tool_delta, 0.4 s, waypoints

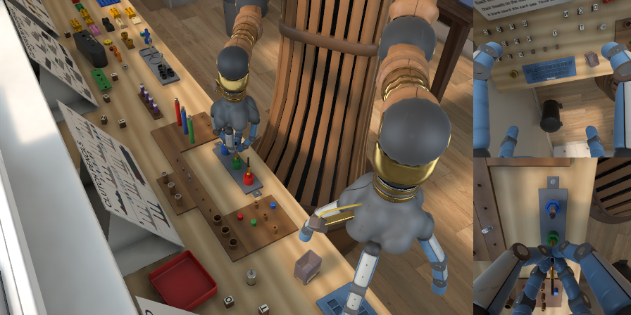R -21 924 943, 0 100 0, 96 0 -27, 3, tips 0 -12 179, 12 -1 179, 0 11 179, -11 0 178. L 204 660 405, 0 100 0, -89 0 45, 195, tips 0 110 179, 110 0 179, 0 -110 179, -110 0 179. Camera 1020, -1 72 70, 100 2 0

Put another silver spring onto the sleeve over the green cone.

R500501502500500500506t500497501i503500500m500503501r496500500 L500500500500500500500
